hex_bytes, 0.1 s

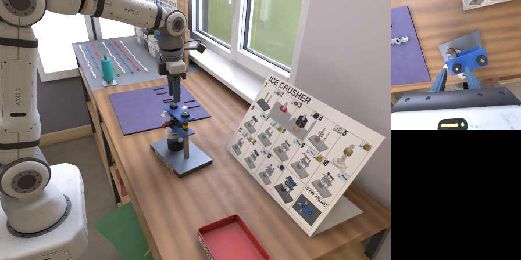R -67 420 855, 1 100 1, 34 0 -94, 42. Camera 643, 0 54 84, 100 0 0

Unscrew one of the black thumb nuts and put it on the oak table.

7EF8088408008008009F3
